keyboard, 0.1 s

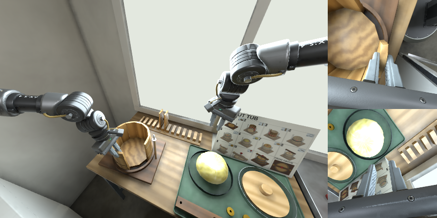R 235 367 344, 1 100 -1, -65 1 76, 25. L -224 498 284, 25 97 -7, -30 1 -96, 12. Base. Camera 682, 0 62 79, 100 0 0

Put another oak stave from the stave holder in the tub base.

L> f2 x12
